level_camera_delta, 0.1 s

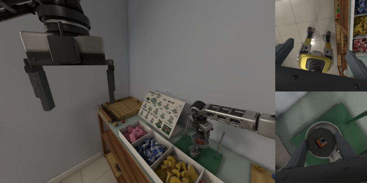R 396 417 463, 38 91 15, 27 4 -96, 57. L -119 77 184, 0 100 0, 96 0 29, 110. Base. Camera 1393, 0 30 95, 100 0 0

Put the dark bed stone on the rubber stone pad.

R504512499500500502490 L500500500 B500500500
